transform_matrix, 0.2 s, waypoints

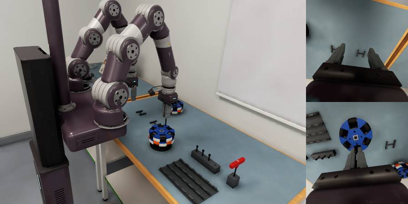R 386 -121 169, 0 0 -100, 1 100 0, 9. L 356 187 163, 0 0 -100, 1 100 0, 70. Base. Camera -246 -859 669, 54 73 -41, 81 -58 4
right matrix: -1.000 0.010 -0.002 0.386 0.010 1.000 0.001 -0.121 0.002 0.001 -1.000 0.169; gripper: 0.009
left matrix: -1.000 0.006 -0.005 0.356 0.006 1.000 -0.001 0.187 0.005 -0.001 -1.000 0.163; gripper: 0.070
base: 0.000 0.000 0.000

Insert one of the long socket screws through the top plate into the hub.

right matrix: -1.000 0.010 -0.018 0.386 0.010 1.000 -0.006 -0.121 0.018 -0.006 -1.000 0.159; gripper: 0.000
left matrix: -1.000 0.006 -0.005 0.356 0.006 1.000 0.000 0.187 0.005 0.000 -1.000 0.163
